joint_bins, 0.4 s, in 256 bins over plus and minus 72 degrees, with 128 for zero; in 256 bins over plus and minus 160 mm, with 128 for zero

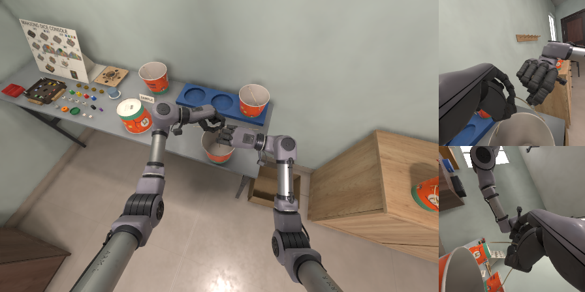R joints 21 -1 94 86 -78 -98, 559 -3 1034, 49 74 -46, -31 65 70, 5, tips 16 32 108, 22 61 109, 5 44 74, -11 40 66, -27 38 60. L joints 40 -1 57 -112 83 124, 592 -4 1049, -15 -60 -79, -46 75 -48, 0, tips 15 -42 109, 21 -49 109, 5 -45 62, -12 -43 56, -28 -40 51. Torso joints 502. Base. Head 0 62. Camera 224 0 1596, 47 0 -88, 0 -100 0

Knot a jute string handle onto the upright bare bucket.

128 126 125 128 130 125 14 128 128 128 128 128 128 128 128 128 128 128 128 128 128 128 128 128 128 128 128 128 0 128 128 128 128 128 128 128 128 128 128 128 128 128 128 128 128 128 128 128 128 128
